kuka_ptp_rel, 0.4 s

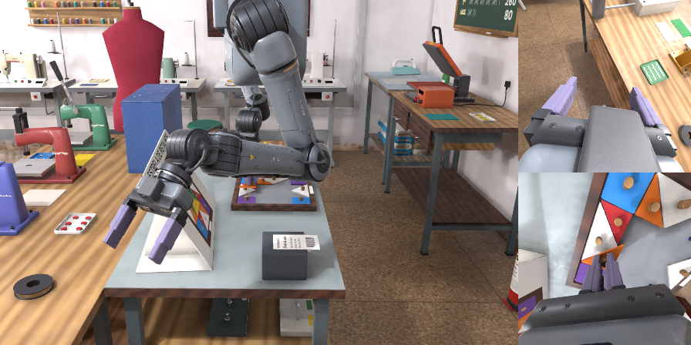R joints -12 63 -92 134 36 -67 -55, 6 -214 905, -1 0 -100, -93 -37 0, 11. L joints -24 -5 41 134 0 -64 16, 306 564 1096, 49 59 -64, 77 -64 0, 94. Torso joints 597. Base. Camera 202 1301 1489, -14 -93 -34, -99 15 0

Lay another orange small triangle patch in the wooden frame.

R: PTP_REL {A1 1.51, A2 -3.86, A3 -1.92, A4 -1.13, A5 4.23, A6 -2.26, A7 -3.38}
R: GRIP(0.0)
L: PTP_REL {A1 0.07, A2 0.00, A3 0.15, A4 -0.12, A5 -0.23, A6 0.10, A7 0.09}
